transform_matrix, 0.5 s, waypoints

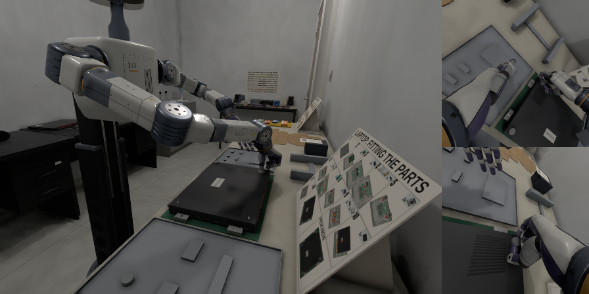R 599 156 16, 0 1 -100, 37 93 2, 10, tips 17 29 107, 18 64 108, 6 43 74, -10 40 66, -21 39 60. L 465 256 111, 30 -81 -50, -54 -58 61, 30, tips 56 -104 74, 27 -143 97, 4 -154 102, -18 -145 97, -40 -123 85. Base. Camera 688 -690 380, -31 90 -30, 94 33 3
right matrix: -0.931 0.365 0.005 0.599 0.365 0.931 0.014 0.156 0.001 0.015 -1.000 0.016; gripper: 0.010; thumb: 0.017 0.029 0.107; index: 0.018 0.064 0.108; middle: 0.006 0.043 0.074; ring: -0.010 0.040 0.066; little: -0.021 0.039 0.060
left matrix: 0.789 -0.537 0.298 0.465 -0.088 -0.579 -0.811 0.256 0.608 0.614 -0.504 0.111; gripper: 0.030; thumb: 0.056 -0.104 0.074; index: 0.027 -0.143 0.097; middle: 0.004 -0.154 0.102; ring: -0.018 -0.145 0.097; little: -0.040 -0.123 0.085
base: 0.000 0.000 0.000

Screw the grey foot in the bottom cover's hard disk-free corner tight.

right matrix: -0.929 0.369 0.005 0.600 0.369 0.929 0.014 0.157 0.001 0.015 -1.000 0.016; gripper: 0.000; thumb: 0.018 0.038 0.102; index: 0.019 0.055 0.104; middle: 0.006 0.043 0.071; ring: -0.010 0.040 0.063; little: -0.021 0.039 0.058
left matrix: 0.790 -0.537 0.298 0.465 -0.087 -0.579 -0.811 0.256 0.607 0.614 -0.504 0.110; gripper: 0.029; thumb: 0.057 -0.104 0.074; middle: 0.004 -0.153 0.103; ring: -0.018 -0.145 0.098; little: -0.040 -0.122 0.085
